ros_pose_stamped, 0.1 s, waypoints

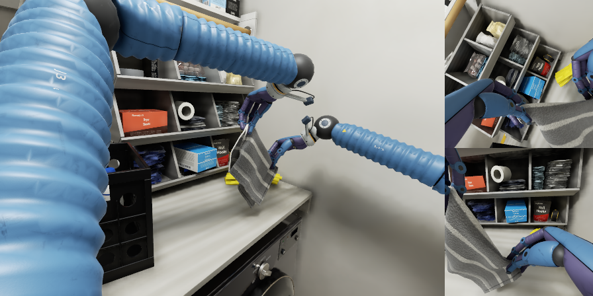R 817 -3 179, -41 58 -71, 85 52 -6, 1, tips 13 30 145, 24 45 144, 4 46 143, -11 42 137. L 764 95 316, 11 35 -93, -88 -39 -25, 2, tips 15 -31 144, 23 -48 143, 6 -49 143, -10 -42 138. Camera 26 175 432, 97 1 -24, 2 -100 5
right_pose: {position: {x: 0.8171, y: -0.0025, z: 0.1794}, orientation: {x: -0.462, y: -0.800, z: -0.161, w: 0.347}}
right_gripper: {position: 0.0009}
right_thumb: {thumb_x: 0.0130, thumb_y: 0.0297, thumb_z: 0.1448}
right_index: {index_x: 0.0240, index_y: 0.0455, index_z: 0.1437}
right_middle: {middle_x: 0.0035, middle_y: 0.0457, middle_z: 0.1425}
right_ring: {ring_x: -0.0107, ring_y: 0.0415, ring_z: 0.1375}
left_pose: {position: {x: 0.7643, y: 0.0949, z: 0.3156}, orientation: {x: -0.834, y: 0.520, z: 0.046, w: 0.179}}
left_gripper: {position: 0.0023}
left_thumb: {thumb_x: 0.0149, thumb_y: -0.0311, thumb_z: 0.1440}
left_index: {index_x: 0.0227, index_y: -0.0478, index_z: 0.1433}
left_middle: {middle_x: 0.0064, middle_y: -0.0489, middle_z: 0.1434}
left_ring: {ring_x: -0.0104, ring_y: -0.0418, ring_z: 0.1379}

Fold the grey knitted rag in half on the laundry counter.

right_pose: {position: {x: 0.8169, y: -0.0021, z: 0.1770}, orientation: {x: -0.461, y: -0.800, z: -0.163, w: 0.349}}
right_gripper: {position: 0.0000}
right_thumb: {thumb_x: 0.0176, thumb_y: 0.0690, thumb_z: 0.1374}
right_index: {index_x: 0.0173, index_y: 0.0242, index_z: 0.1315}
right_middle: {middle_x: 0.0048, middle_y: 0.0332, middle_z: 0.1357}
right_ring: {ring_x: -0.0106, ring_y: 0.0413, ring_z: 0.1374}
left_pose: {position: {x: 0.7642, y: 0.0952, z: 0.3180}, orientation: {x: -0.833, y: 0.522, z: 0.045, w: 0.178}}
left_gripper: {position: 0.0000}
left_thumb: {thumb_x: 0.0182, thumb_y: -0.0722, thumb_z: 0.1356}
left_index: {index_x: 0.0180, index_y: -0.0254, index_z: 0.1310}
left_middle: {middle_x: 0.0054, middle_y: -0.0349, middle_z: 0.1356}
left_ring: {ring_x: -0.0104, ring_y: -0.0424, ring_z: 0.1377}
